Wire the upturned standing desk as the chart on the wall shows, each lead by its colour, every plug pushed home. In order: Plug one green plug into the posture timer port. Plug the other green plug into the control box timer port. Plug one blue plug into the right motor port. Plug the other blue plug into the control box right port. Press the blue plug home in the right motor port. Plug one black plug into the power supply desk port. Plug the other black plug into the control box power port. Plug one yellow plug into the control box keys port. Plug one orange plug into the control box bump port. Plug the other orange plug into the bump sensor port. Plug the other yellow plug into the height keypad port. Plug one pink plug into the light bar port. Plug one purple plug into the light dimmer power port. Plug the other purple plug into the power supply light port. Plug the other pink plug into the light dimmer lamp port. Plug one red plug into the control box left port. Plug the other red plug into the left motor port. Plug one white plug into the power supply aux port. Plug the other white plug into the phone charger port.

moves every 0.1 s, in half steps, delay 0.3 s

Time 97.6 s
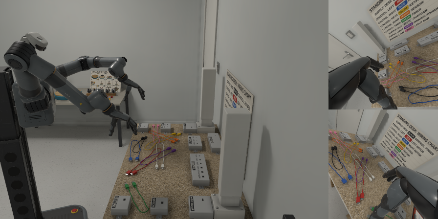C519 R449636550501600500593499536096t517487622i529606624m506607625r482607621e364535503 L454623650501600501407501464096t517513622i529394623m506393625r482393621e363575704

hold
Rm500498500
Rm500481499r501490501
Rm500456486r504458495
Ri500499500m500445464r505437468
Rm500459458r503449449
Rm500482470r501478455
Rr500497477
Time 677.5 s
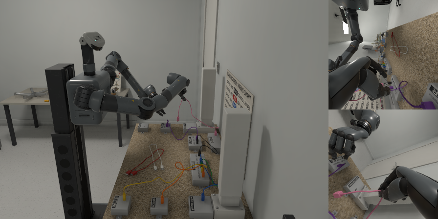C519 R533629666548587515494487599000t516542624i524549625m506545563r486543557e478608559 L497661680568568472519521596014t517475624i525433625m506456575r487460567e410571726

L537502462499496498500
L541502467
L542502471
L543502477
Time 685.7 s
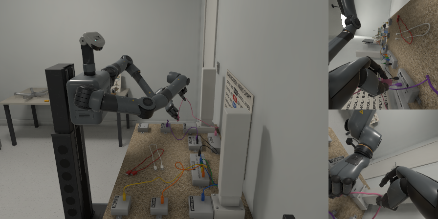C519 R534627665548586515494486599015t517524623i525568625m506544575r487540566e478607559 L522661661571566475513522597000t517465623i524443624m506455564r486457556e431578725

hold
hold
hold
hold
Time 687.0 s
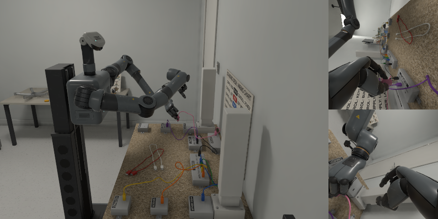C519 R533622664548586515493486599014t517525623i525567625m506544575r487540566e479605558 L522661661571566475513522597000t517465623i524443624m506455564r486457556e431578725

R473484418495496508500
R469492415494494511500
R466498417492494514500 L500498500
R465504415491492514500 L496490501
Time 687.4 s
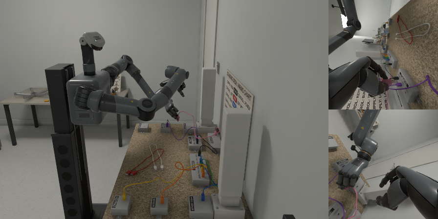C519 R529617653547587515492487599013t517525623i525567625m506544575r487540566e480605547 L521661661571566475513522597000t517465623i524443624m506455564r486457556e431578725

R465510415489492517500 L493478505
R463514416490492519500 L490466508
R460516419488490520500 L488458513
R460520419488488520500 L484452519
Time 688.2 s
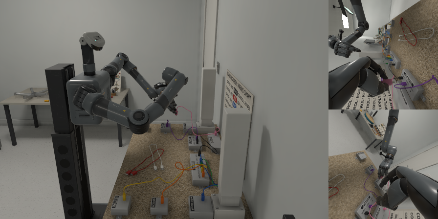C519 R513619617526596508482497598013t517525623i525567625m506544575r487540566e474611521 L519651664571566476513521597000t517465623i524443624m506455564r486457556e423574726

R459536432486488525500 L482458543501506502500
R458538435486488525500 L479464547501506502500
R456540436485486523500 L478472549499506503500
R457544437485486523500 L479480555499508503500
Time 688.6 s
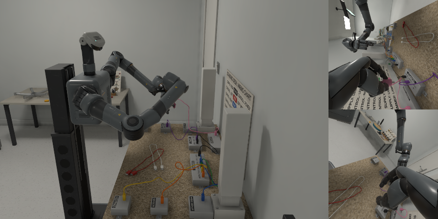C519 R502627599508600499473503596013t517525623i525567625m506544575r487540566e468614512 L515640672570566474515522596000t517465623i524443624m506455564r486457556e414571726

R455550440486486525500 L478490560499510503500
R457554444486488525500 L480502559499512503500
R456556446486488525500 L481512557499512503500
R454558447485488523500 L482524552499512503500
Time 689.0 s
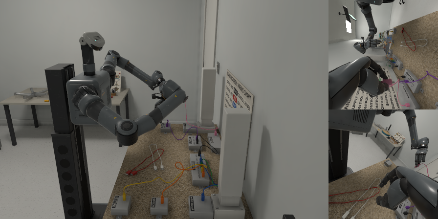C519 R494634586494599491465506593013t517525623i525567625m506544575r487540566e463617505 L511634682568567471519522596000t517465623i524443624m506455564r486457556e408570726

R453562450487488522500e473508474 L483532550501514502500
R456566453488490520500e475500473 L483540545501514504500
R458570458490490519500 L485544540500512504500
R460574464489490517500 L488548535499512503500
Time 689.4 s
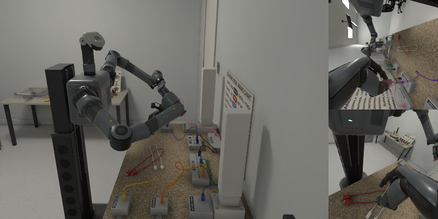C519 R482647573477595479454508588013t517525623i525567625m506544575r487540566e456620500 L506638696563568464528523593000t517465623i524443624m506455564r486457556e409570726

R462578468491492514500 L490554530501512502500
R466578472492494512500 L494558524501510504500
R470580477494494511500 L495560519501508504500e545518500
R476580481497496508500 L497560514501508502500
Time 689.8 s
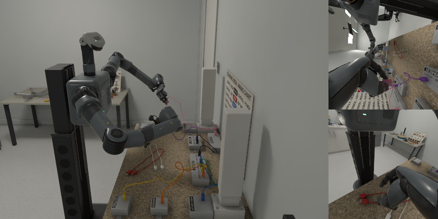C519 R473663564466589470446508584013t517525623i525567625m506544575r487540566e450622495 L502647704558569458537524590000t517465623i524443624m506455564r486457556e415573727

R482576488498498505500 L500560511501506502500
R488566492 L500564506501504502500
R492552497 L503560503500504500500
R496538500 L506556498500504500500
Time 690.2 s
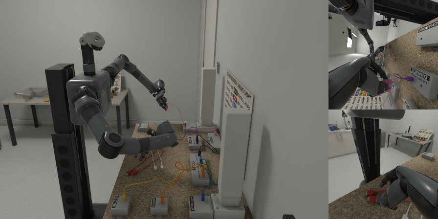C519 R466680559461585465443507582013t517525623i525567625m506544575r487540566e446626495 L501660708554571454542525587000t517465623i524443624m506455564r486457556e424577726

R497528499 L507550495
R499516498 L509542495
L509534495
L506526493
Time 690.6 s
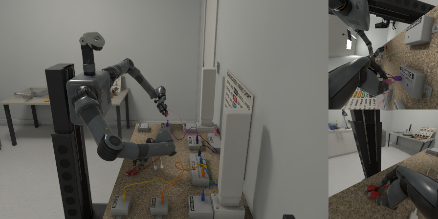C519 R465689558461585465443507582013t517525623i525567625m506544575r487540566e445630496 L502672709552571452544525586000t517465623i524443624m506455564r486457556e433584726

L504518494
L503510497
Lt506480492i499517493
L500498500
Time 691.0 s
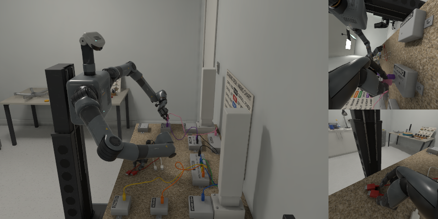C519 R465691558461585465443508582013t517525623i525567625m506544575r487540566e445631497 L504680707552571452545525586000t517465623i524443624m506455564r486457556e437589724

hold
hold
hold
Lt505482493
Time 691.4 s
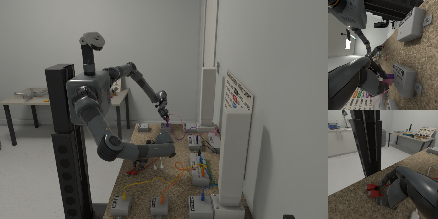C519 R465691558461585465443508582013t517525623i525567625m506544575r487540566e445631497 L504681707552571452544525586000t517464623i524442625m506455564r486457556e437590724

hold
R500502500 L500500500
R498510501 L500504500495500498500e511506496
R498516501 L500506500490500497500
R500518500 L501508502487500494500
R500518500 L501510502485498495500
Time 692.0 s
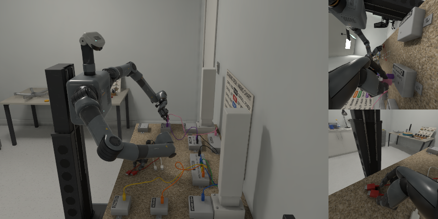C519 R465692558461585465443508582013t517525623i525567625m506544575r487540566e445631497 L504681707552571452544525586000t517464623i525442625m506455564r486457556e437590724

R499516498 L499512503484498493500
R497512497 L499510503485498495500
R494508496 L499508503488498496500
R493506494 L500504500490500497500
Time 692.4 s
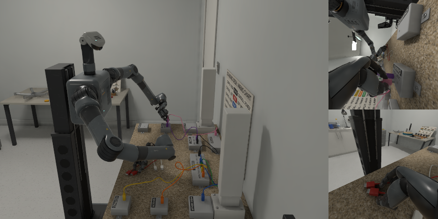C519 R465696558461585465443508582013t517525623i525567625m506544575r487540566e444632498 L505682707555564446545532583000t517464623i525442625m506455564r486457556e440594723

R493504492 L500502500495500498500
R493500492 L500500500499500498500
R491500493
R492500495t499500500
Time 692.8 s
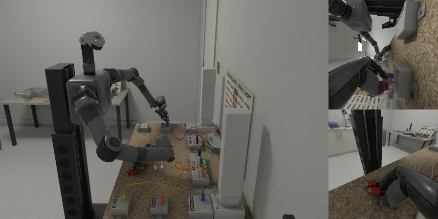C519 R464697557461585465443508582013t517525623i525567625m506544575r487540566e444632498 L504684707557558441545538581000t517464623i525442625m506455564r486457556e441600722

R493500494
L500500500
hold
hold
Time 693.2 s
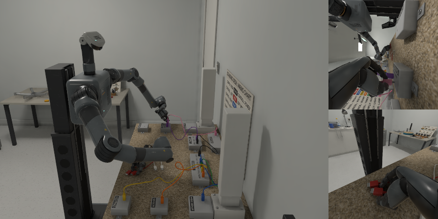C519 R462697556461585465443508582013t517525623i525567625m506544575r487540566e442631496 L504684707557557441546538581000t517464623i525442625m506455564r486457556e441600722

R499502498t500504500i499495500 L500502500
L500504500497500499500
Rt500504500i499494500 L500504500
Rt500505500i499494500 L500504500
Rt500505500i499494500 L500504500
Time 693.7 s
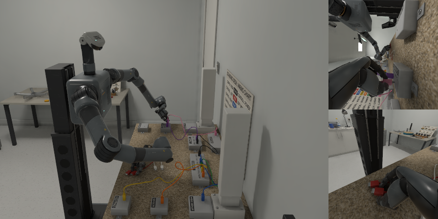C519 R462697556461585465443508582012t517526623i525566625m506544575r487540566e442631496 L504684707557557441546538581000t517464623i525442625m506455564r486457556e441600722

Rt500504499i500496499 L500506500
Rt501511497i499490496m500500498r500500498
Rt502519494i499483492m500500497r500500497
Rt502521493i498482492m500500497
